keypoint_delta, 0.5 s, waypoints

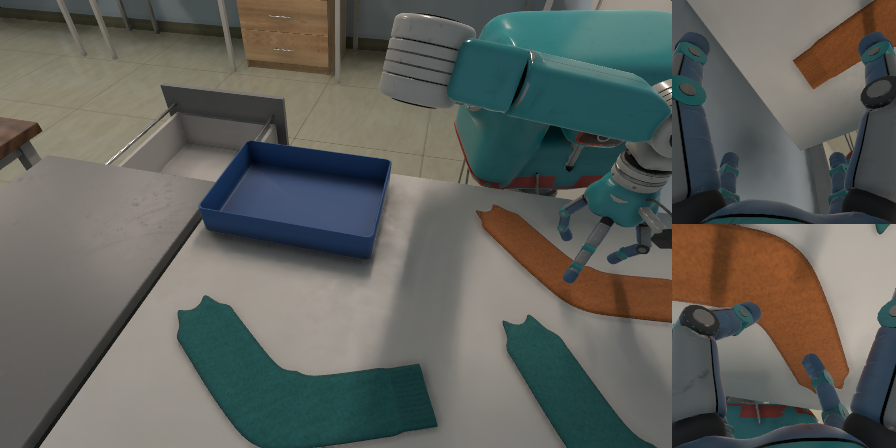R 385 436 398, 0 100 1, -72 0 69, 51, tips 0 -33 123, 96 0 109, 0 32 123, -96 0 109. L 587 287 275, 0 100 0, -100 0 -3, 126, tips 0 73 123, 73 0 123, 0 -73 123, -73 0 123. Camera 1322, 0 70 71, 100 0 0

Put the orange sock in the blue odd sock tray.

R512559497512500504492500495t500500500i500500500m500501499r500500500 L502500495501500499501500499
